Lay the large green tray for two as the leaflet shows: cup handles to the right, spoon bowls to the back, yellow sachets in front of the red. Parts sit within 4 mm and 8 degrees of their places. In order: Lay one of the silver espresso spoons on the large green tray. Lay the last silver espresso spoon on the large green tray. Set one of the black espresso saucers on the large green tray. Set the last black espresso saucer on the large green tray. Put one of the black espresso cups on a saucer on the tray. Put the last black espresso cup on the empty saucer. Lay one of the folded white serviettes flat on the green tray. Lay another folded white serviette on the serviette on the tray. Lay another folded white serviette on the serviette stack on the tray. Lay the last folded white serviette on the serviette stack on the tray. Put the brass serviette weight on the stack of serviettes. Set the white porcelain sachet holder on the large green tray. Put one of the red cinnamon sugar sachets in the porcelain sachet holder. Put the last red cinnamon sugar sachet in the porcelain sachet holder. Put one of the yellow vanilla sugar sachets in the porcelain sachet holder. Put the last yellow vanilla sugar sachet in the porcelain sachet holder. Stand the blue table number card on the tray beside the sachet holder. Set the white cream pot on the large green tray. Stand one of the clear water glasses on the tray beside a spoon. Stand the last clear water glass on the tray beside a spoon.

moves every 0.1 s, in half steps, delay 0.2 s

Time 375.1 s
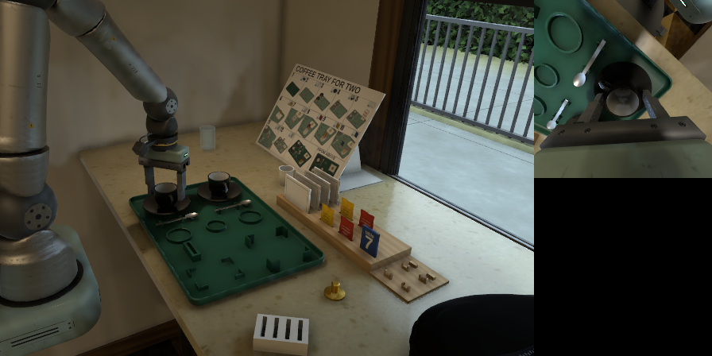C525 R443632495500600500404500528070e405510443

R535452502514510486500
R569460500524522473500
R598470494529534466540
R616480493532538464500
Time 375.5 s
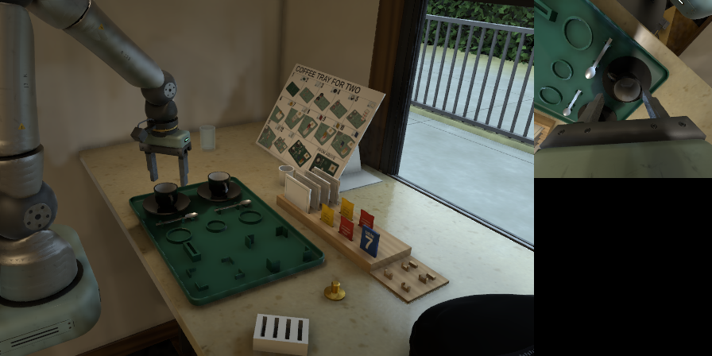C525 R447622495506600506405504532070e399509435

R625488491533538465500
R626492489534536469500
R626494492536532471500
R626496495536528474500
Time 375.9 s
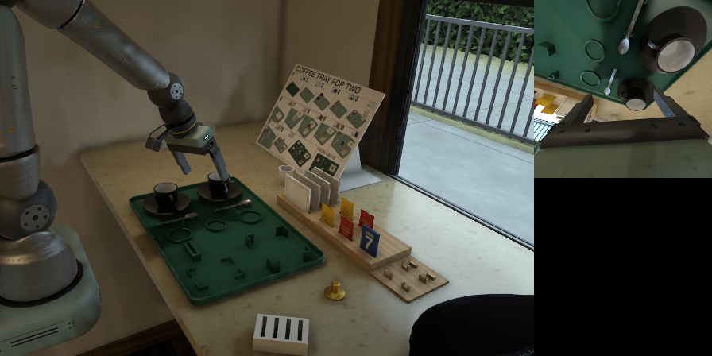C525 R472617494535591523420516558110e398508432

R615500495534524478500
R599506493527518482500
R586512494524512485500
R575524497521510488500
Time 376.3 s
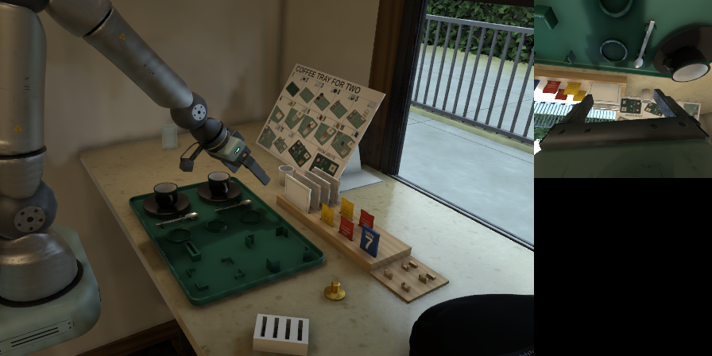C525 R498616493557575534438511578110e408510438

R567538497517508495500
R545542498510504499500
R523536498504502501500
R504522499
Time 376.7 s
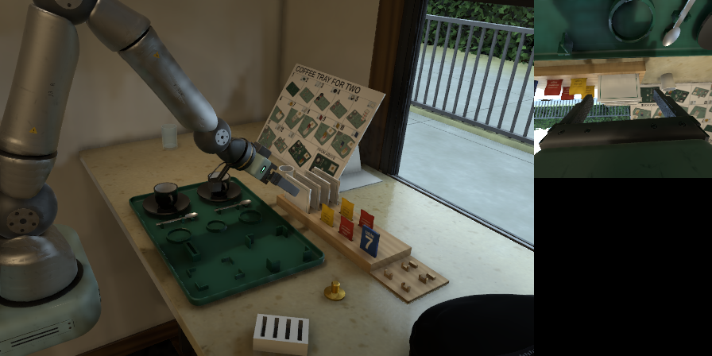C525 R515621492566564540445503584110e424514443

R500510500
hold
hold
R501500501
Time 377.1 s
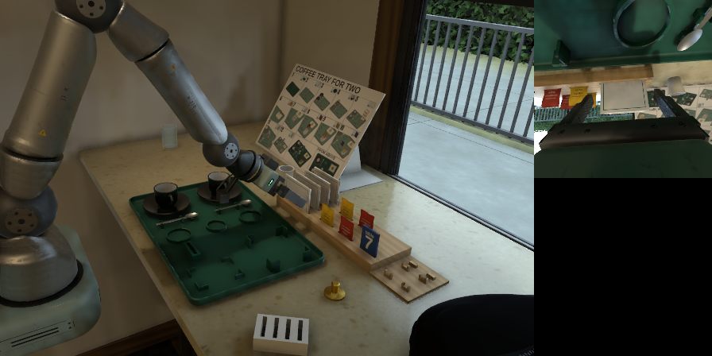C525 R518626492566564541446501584110e430517444

R508506506500498503500
R517514512
R522520512
R521520516
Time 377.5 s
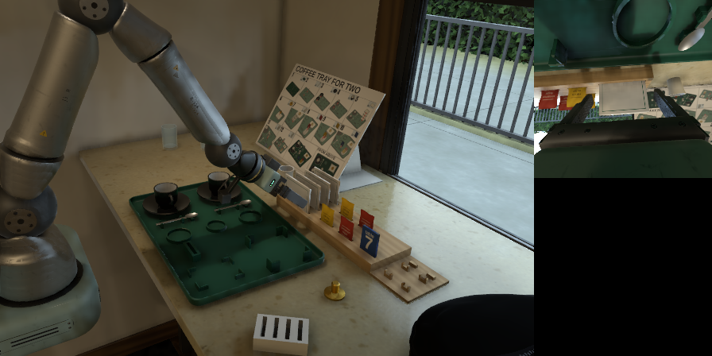C525 R520628493564564541445501584110e432518445

R517514512
R508510506500500500485
hold
hold
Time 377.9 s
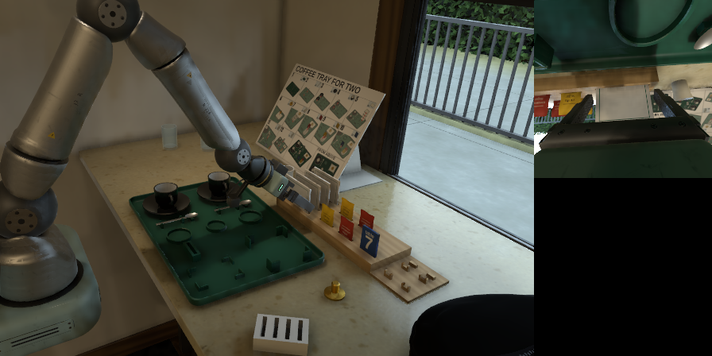C525 R524631495564565541445501584109e436520447

R500500500
R500498500500500500494
R500482500
R500464497
R499458496
R499464496497500500500
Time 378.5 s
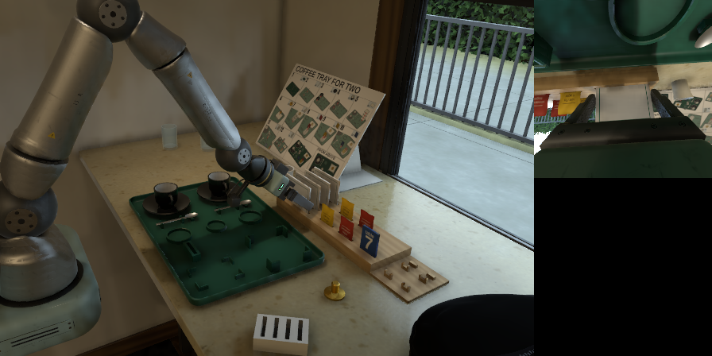C525 R524630495564564541445501584099e436520447

R497476486487502507500
R495486469477504514500
R492496452466508522500
R488502439456510532500
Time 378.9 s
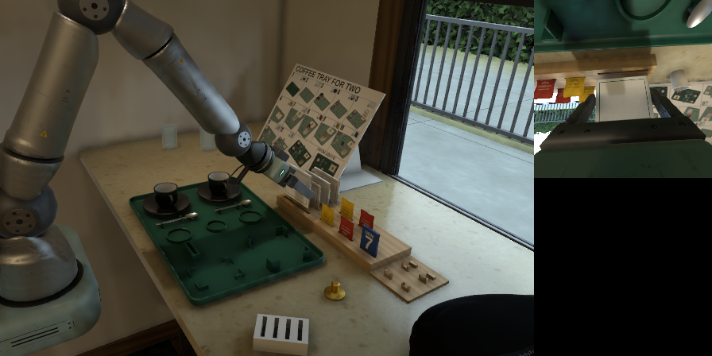C525 R523622493562569536446505584099e429516442

R485504433453510537500e508504500
R484506429453510543500
R481508432457510550500
R480506430461510555500
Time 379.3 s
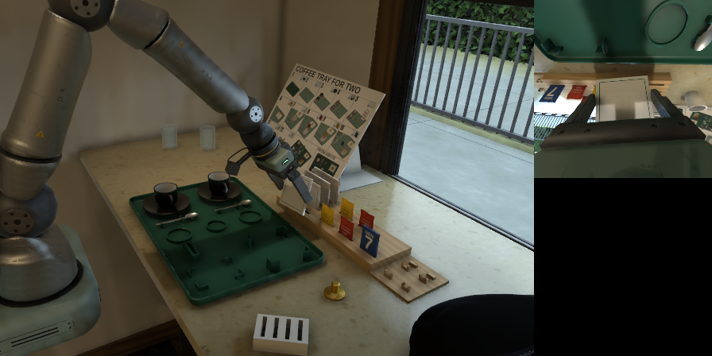C525 R521622481548587511449518584099e429516441

R477504433467510560500
R475502435471512565500
R475506437476512568500
R477512442481512569500
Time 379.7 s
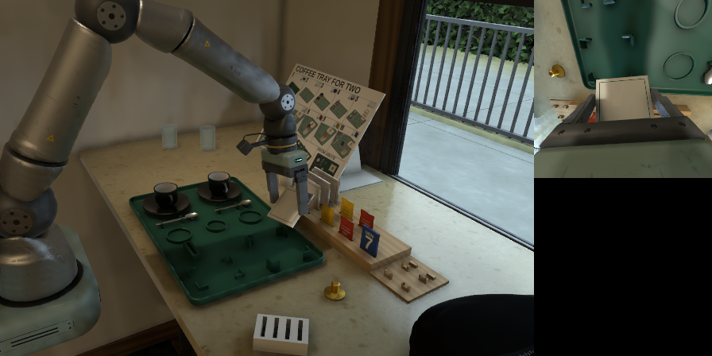C525 R515622464503598478446520582099e444524443

R481526452486510563500
R485540464491508554500
R489542480494506534500
R494538494497502517500
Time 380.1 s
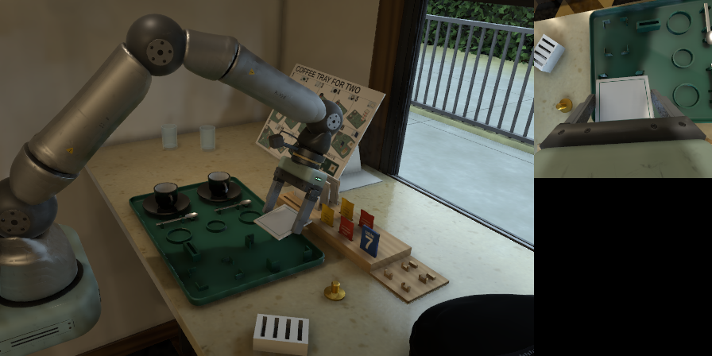C525 R511625453460586468447506584099e458535444

R497522500498500507500
hold
hold
hold
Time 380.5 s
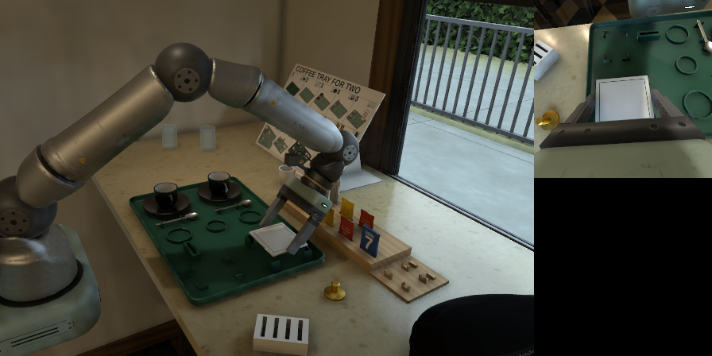C525 R510632450445577467448500586099e467545445

R500504500500502500500
R500508500
R501512499
R501514499
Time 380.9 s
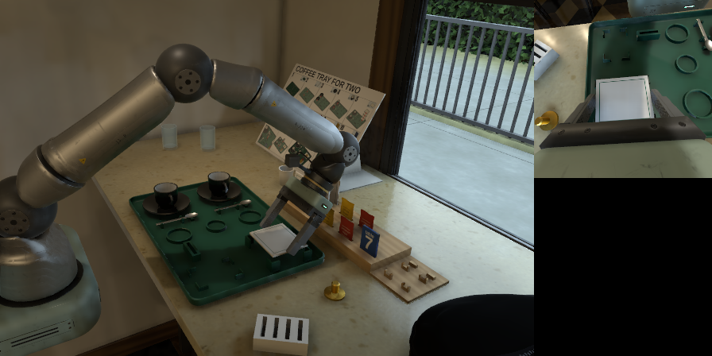C525 R510633450445577467449500586099e467545445

R500514500
R500516500
R500518500
R500516500
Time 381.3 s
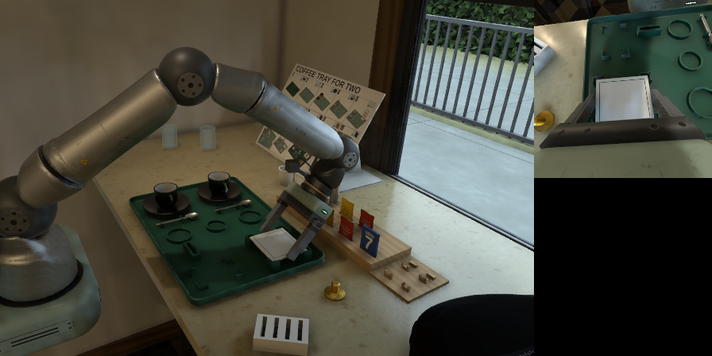C525 R510636450445577467449500586099e468547445

R499508499
hold
R501500499
hold
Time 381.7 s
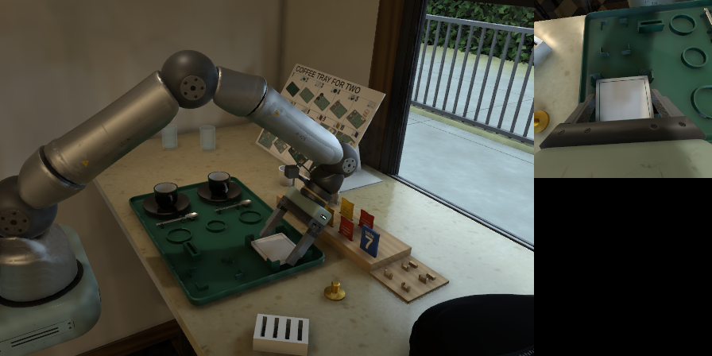C525 R510639450445577467449500586099e469547445

R500500500500500500514
hold
hold
hold
R500496500
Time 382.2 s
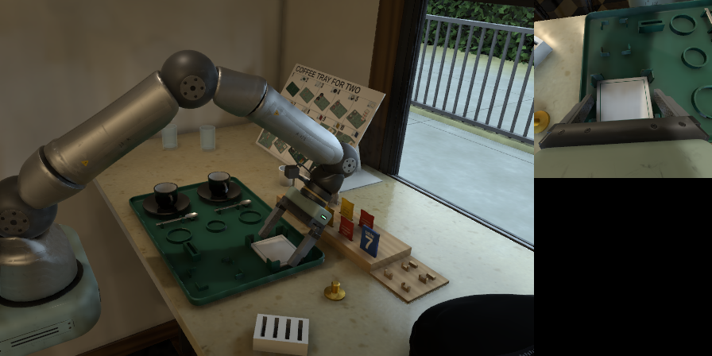C525 R510639450445577467449500586110e469547445

R500476500
R501456501
R503446509504498487500
R507448518509496472500
R512458533515494455500
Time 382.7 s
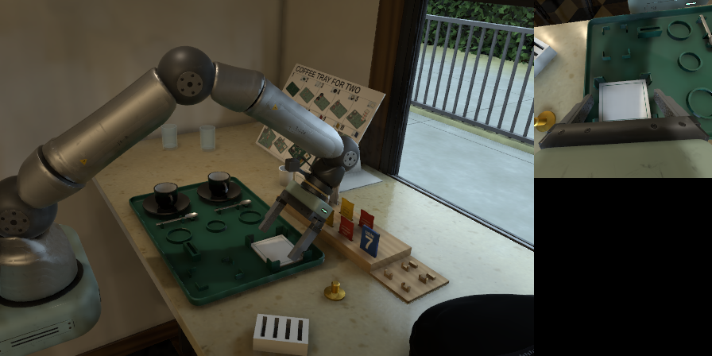C525 R510633450445577467449500586110e467545445

R520472550523490441500
R523482561529490433500
R526488567532490433500
R527492571535492435500
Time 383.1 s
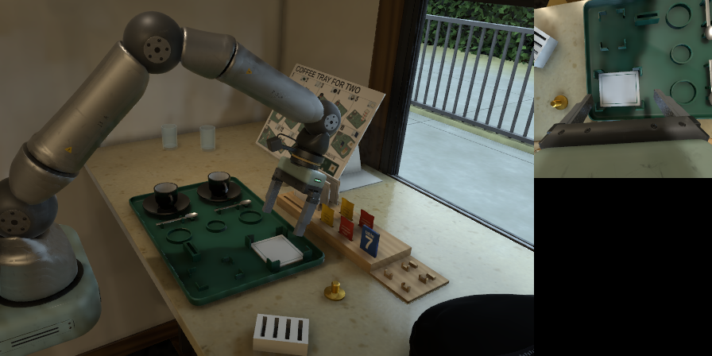C525 R513625457475594476446507584110e452530443

R526494573536492440500
R524494571538494444500
R522496571539494448500
R520498570542494451500
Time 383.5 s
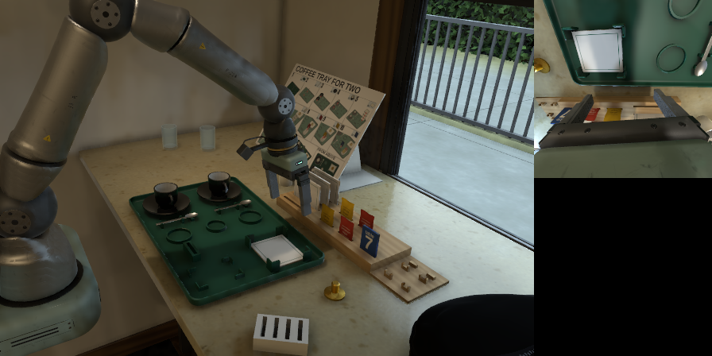C525 R519623473524597501445513583110e435519440

R517500567540494455500
R515504555536496465500
R508510545530498474500
R505520528519500485500
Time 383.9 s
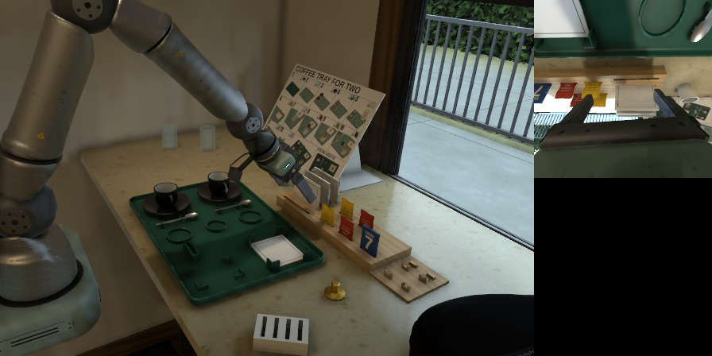C525 R523622490558575532446507584110e431517439

R503524517509500494500
R503516506504500499500
hold
hold
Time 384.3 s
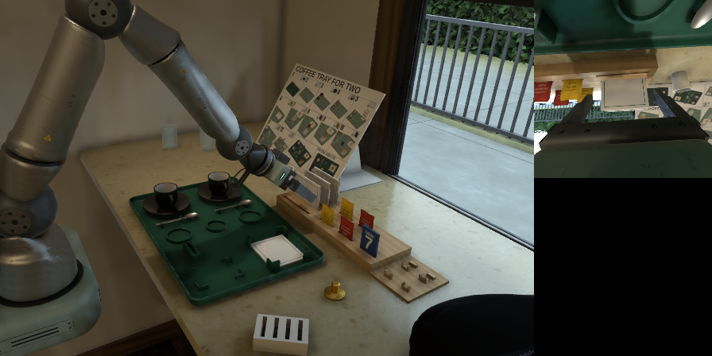C525 R525626496565564540446502584110e436519441

hold
R508510506500498500500
R517518512
R521522513
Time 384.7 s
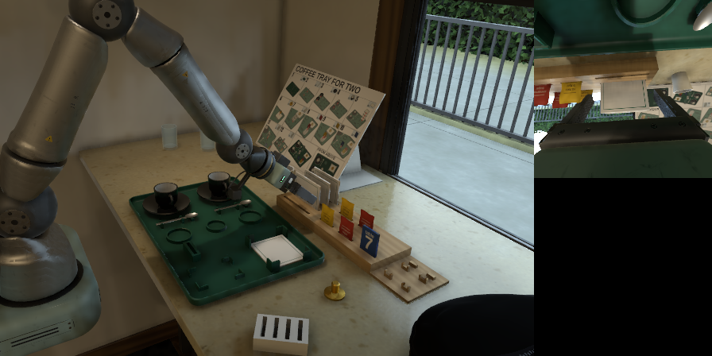C525 R525626496565564541446501584110e436519440

R518520513
R515516510
R510510504501500501485
R504502501
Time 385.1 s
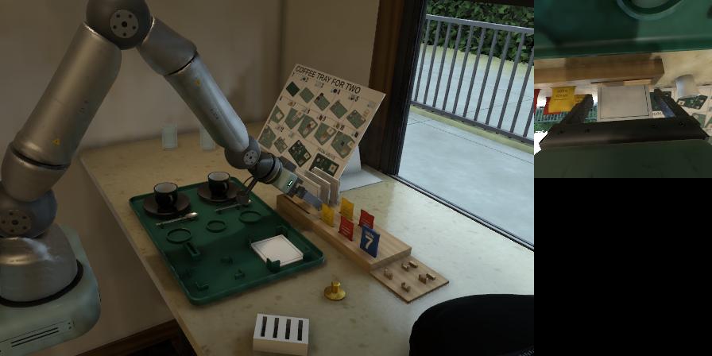C525 R529631499565564541445501584110e442523443

hold
hold
R500496500499500499494
R500482500
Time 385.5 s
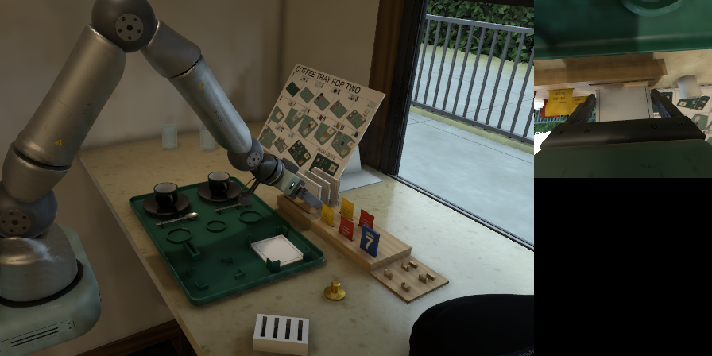C525 R530631499564564542445501584099e444524443

R500466500500500500500
R500458497
R499462496497500503500
R493474484490500510500
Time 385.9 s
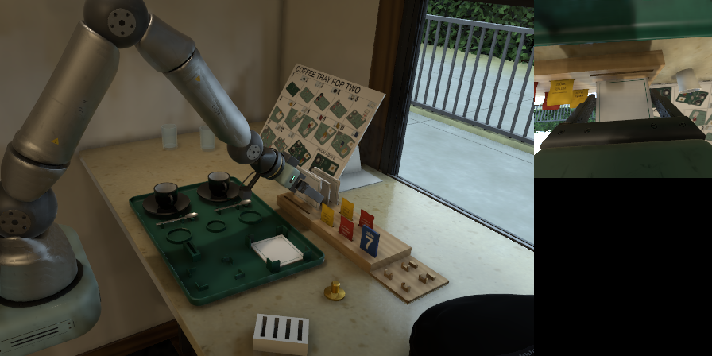C525 R530625499565564542445501584099e440521441

R491486467481500518500
R484496449473502529500
R477504436465502539500
R474506430463502545500
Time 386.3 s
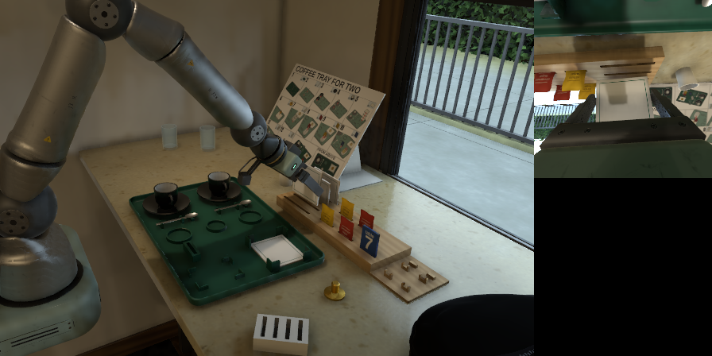C525 R528621493558574534445504583099e436519439

R473506426461504549500e520510495
R470506426461504552500e534518498
R470504426462506553500
R470502426464506557500
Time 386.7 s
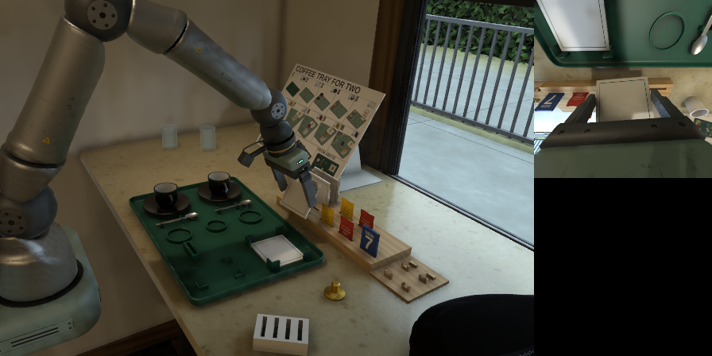C525 R522622478528595509445509583099e436519437

R470502429465506562500
R471506430467508563500
R471512436468510562500
R475528449474508556500
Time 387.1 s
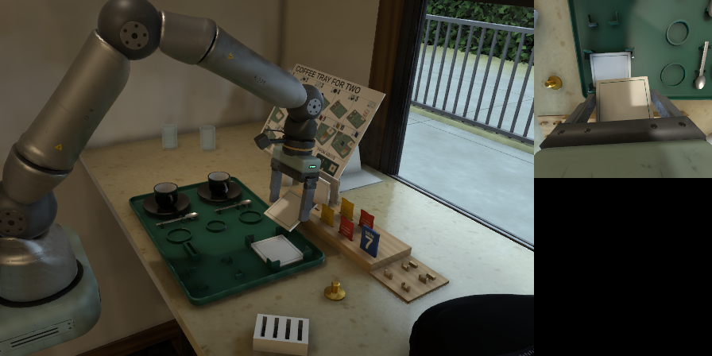C525 R514622460479596480445505584099e452529439

R482542462480506548500
R489544477485504531500
R493536493493502515500
R496518499
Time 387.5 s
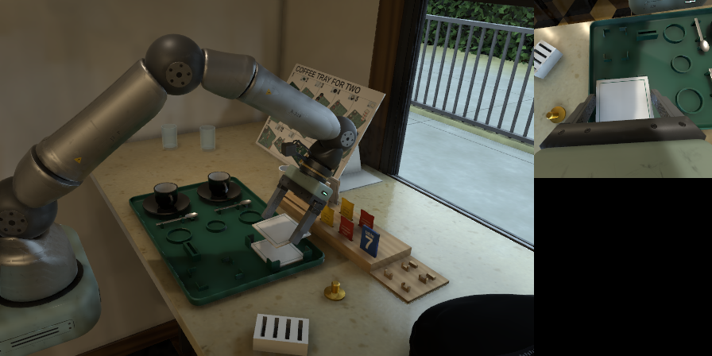C525 R510630451447578468449501586099e466543441

hold
hold
R500502500
hold
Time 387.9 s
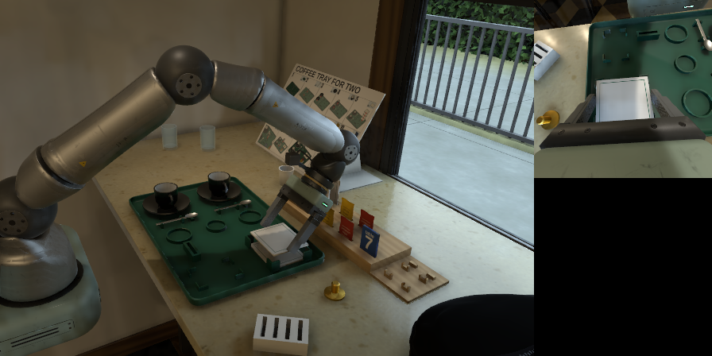C525 R510632451445577467449500586099e468545442

hold
R499502499501500501500
R497506497
R499510496
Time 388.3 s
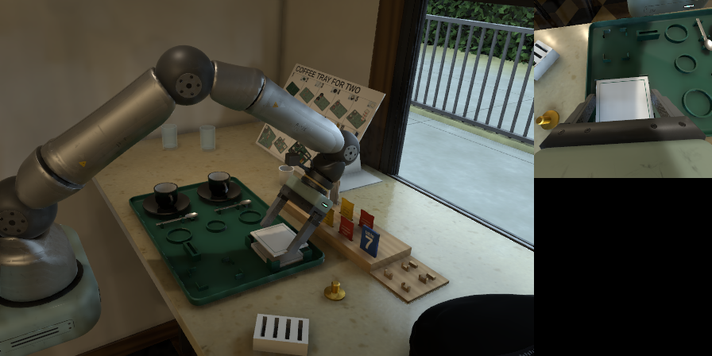C525 R510632451445577467449500586099e468545442

R500514497
R500516500
R500514500
R500514500
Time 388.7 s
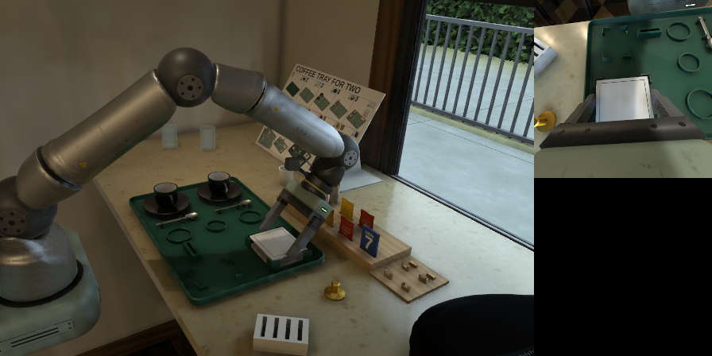C525 R510635450445577468449499586099e468546442

R500514500
hold
R500502500
R500502500
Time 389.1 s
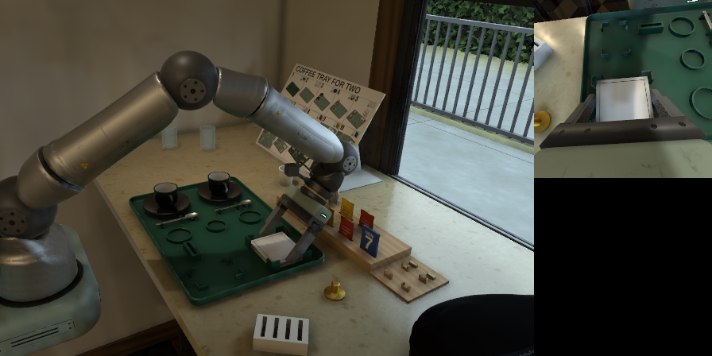C525 R510637450445577467449500586099e469547442

hold
R500502500500500500514
hold
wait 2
R500496500
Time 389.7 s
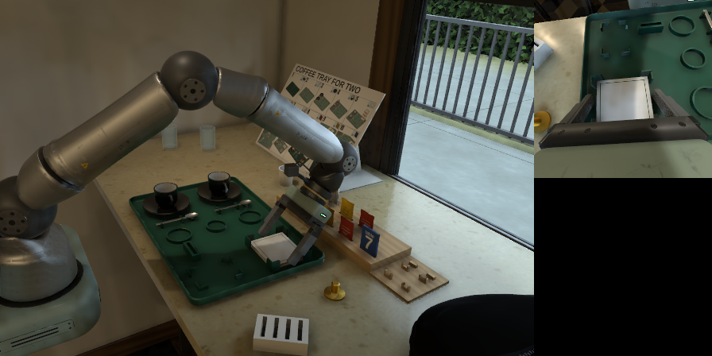C525 R510638450445577467449500586110e469547442

R500478500
R501456501
R503436506503498494500
R505426511507498485500
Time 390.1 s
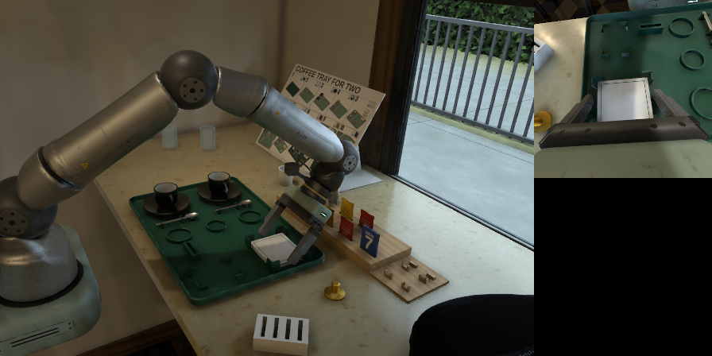C525 R510634450445577467449500586110e468545442

R511434523515496466500
R521452538522494451500
R527472557529492441500
R533486568533490437500
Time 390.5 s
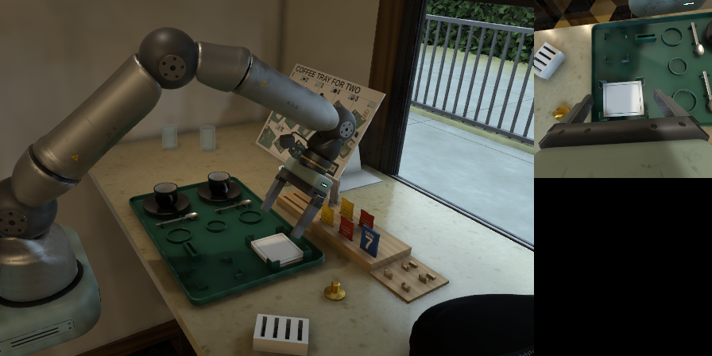C525 R511622453457586471447502585110e459536440

R534494573536492440500
R533498577538492441500
R533498574538494444500
R530496574539494445500
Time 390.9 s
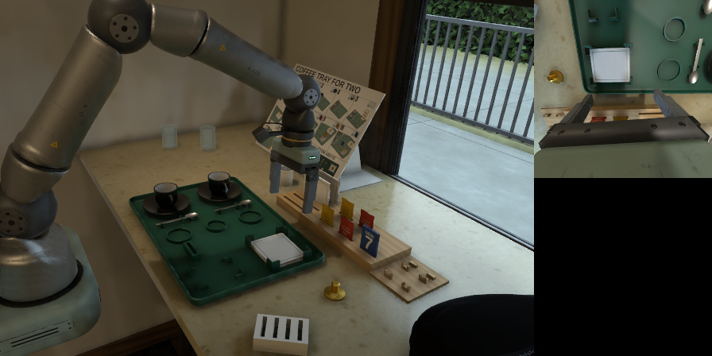C525 R518618467501600493444506582110e442522437

R530496574539496448500
R527496574539496451500
R526500570537498455500
R525510560532502461500
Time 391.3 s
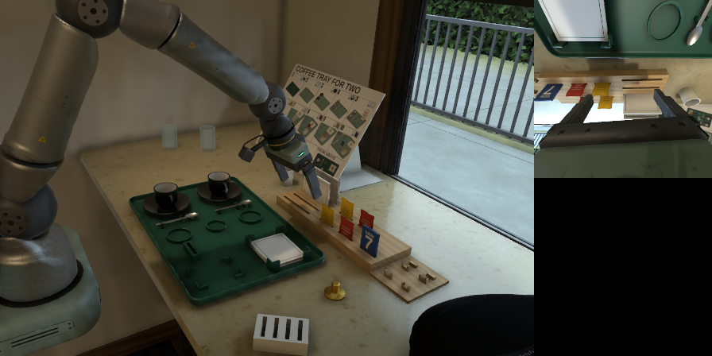C525 R525617484541589522443506582110e433517436

R518528547523502472500
R511544534516502485500
R508546517509504494500
R504536507503502500500
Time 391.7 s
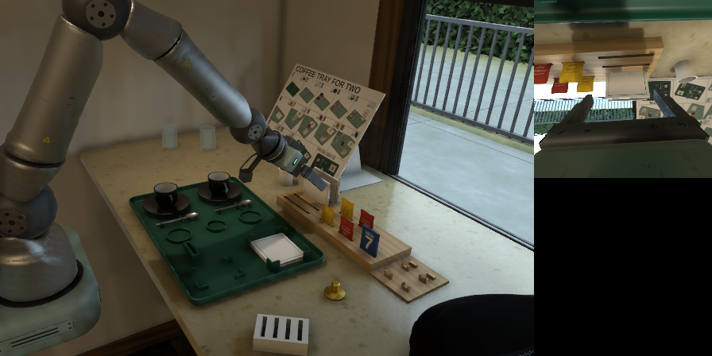C525 R530620498564565540445503583110e438520439

R500520503
hold
hold
hold
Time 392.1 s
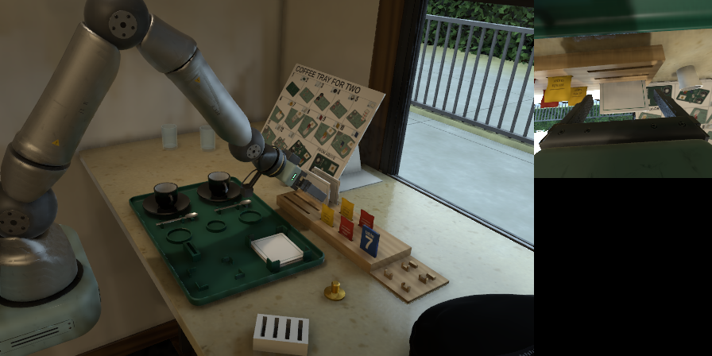C525 R531626500565564541446501584110e442522441

R507506504
R515512510500500503500
R520518514
R520520514
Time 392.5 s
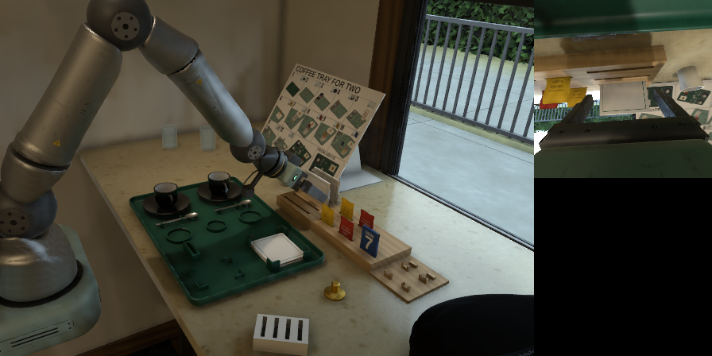C525 R532627501565564541446501584110e442523441

R514516512
R508508506499500499485
hold
hold
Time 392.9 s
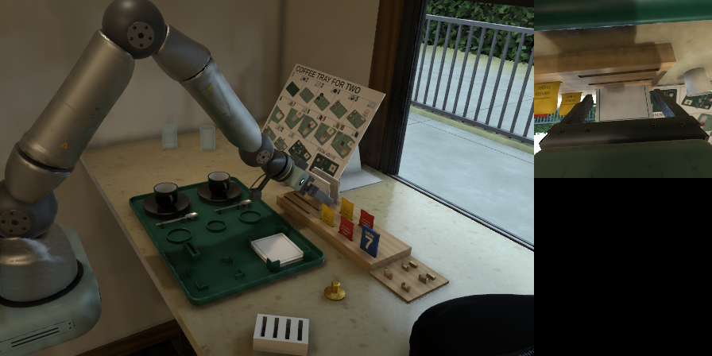C525 R536631503565564541446501584099e447527444

hold
R500498500500500500494
R500482503
R500466503
R499454501
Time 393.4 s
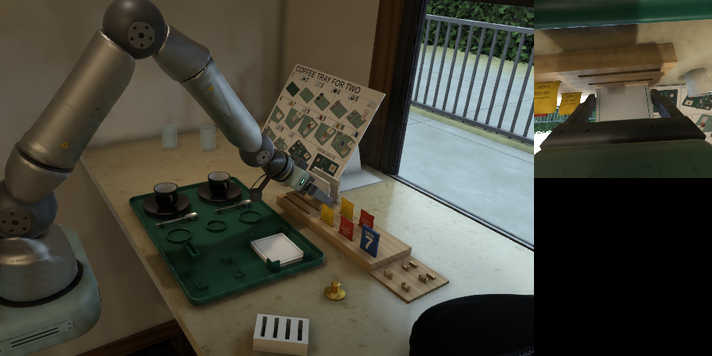C525 R536631503565564541446501584099e447526444

R500448497
R497440486496498501500
R492436472490498504500
R484454455483500517500
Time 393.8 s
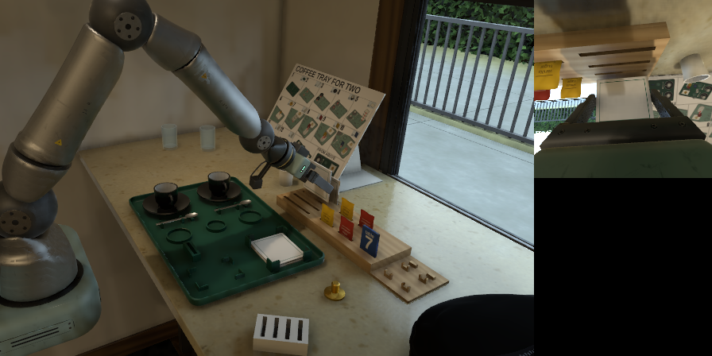C525 R536622503565564541446501584099e442523443

R477478442473500529500
R471494430468500539500
R463502424467502546500e502498490
R463508422464502549500
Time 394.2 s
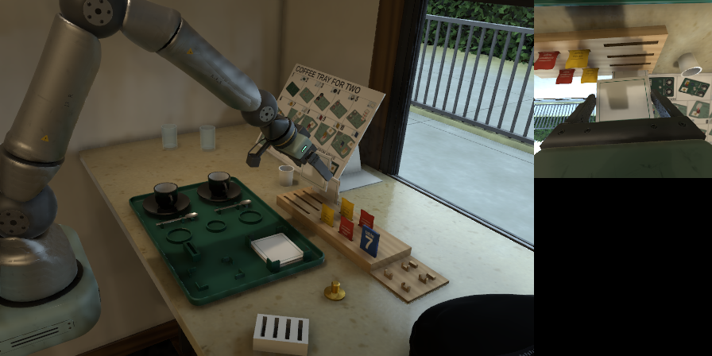C525 R532612492553579530444506583099e432517438

R464512420464504552500
R462510420464506555500
R460506422462506556500
R460504422462508559500
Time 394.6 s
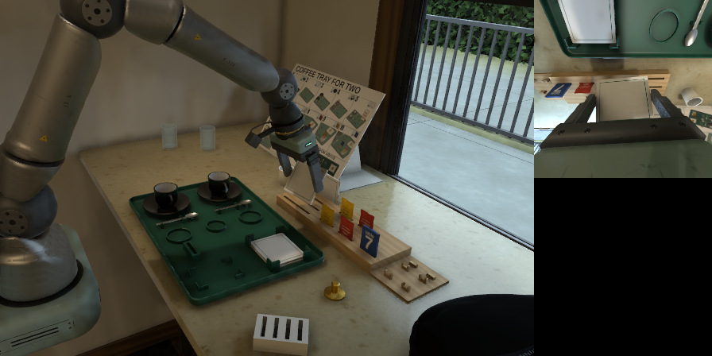C525 R523613475520598505444507582099e437519438

R461508426464510560500
R467526434467510557500
R471548447472508555500
R479568464478506546500
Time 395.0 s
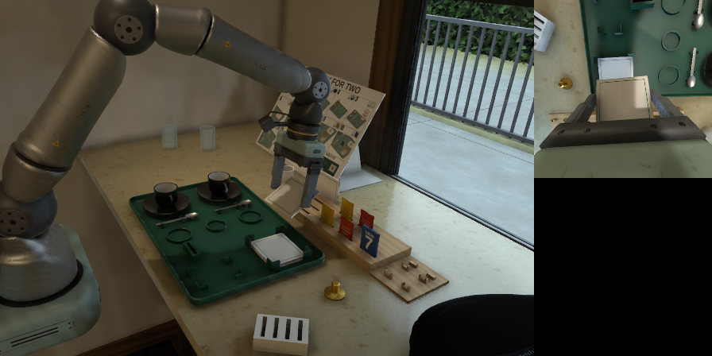C525 R515613460481597482446505584099e447526440

R489576477485504534500
R495564489493502521500
R496542496497500511500
R497520500
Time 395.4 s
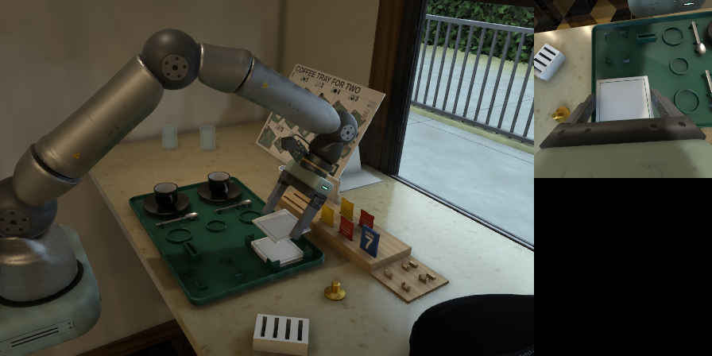C525 R511626451449580469449501586099e463540444

hold
hold
R500500500
hold
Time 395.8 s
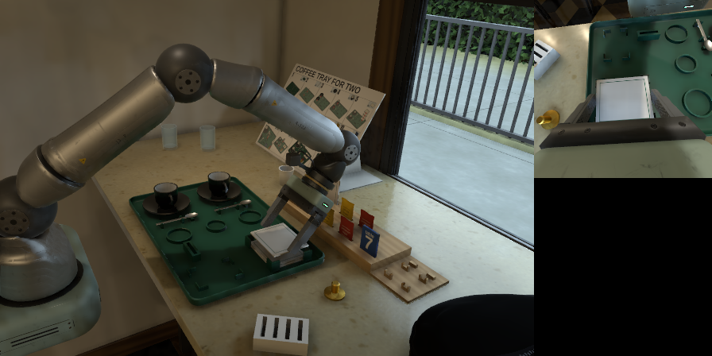C525 R510632451445577467449500586099e467545444

R499502499499500501500
R496506499
R497512500
R500514500
R501516499
